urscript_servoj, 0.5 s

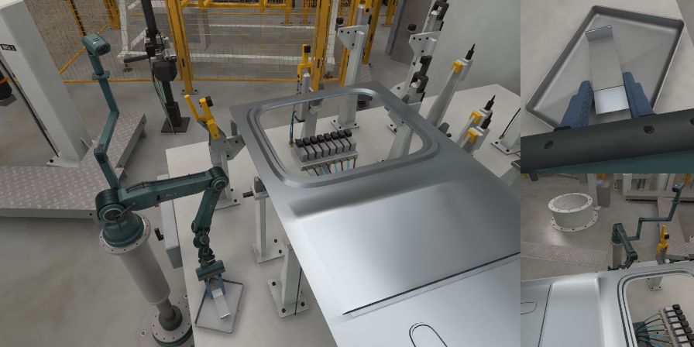R joints -9 92 118 56 -15 116, 270 -187 26, 8 -80 -60, -100 -10 0, 39. Camera 278 -788 1237, 21 69 -69, 95 -30 -1
servoj([-0.1507, 1.6042, 2.0601, 0.9778, -0.2613, 2.0280])
rq_move(164)

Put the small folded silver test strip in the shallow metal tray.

servoj([-0.1491, 1.6152, 2.0456, 0.9718, -0.2624, 2.0241])
rq_move(122)
